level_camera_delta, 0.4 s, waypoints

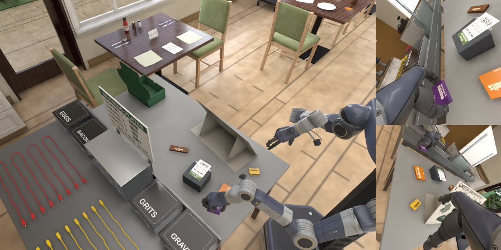R 480 1033 779, -3 98 18, -99 0 -17, 96, tips 15 -12 123, 24 106 124, 7 106 125, -9 40 66, -21 39 59. L 127 1135 488, -7 98 -16, 94 1 -33, 57, tips 15 -11 124, 24 -83 125, 7 -83 125, -9 -41 58, -21 -40 53. Base. Camera 2035, 0 75 67, 100 0 0

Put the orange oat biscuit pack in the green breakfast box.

R500500500t500500500i500500500m500500500r500500500l500500501 L500497500500500499485t501480498i499509499m499511498r499499499l500499498 B500500500
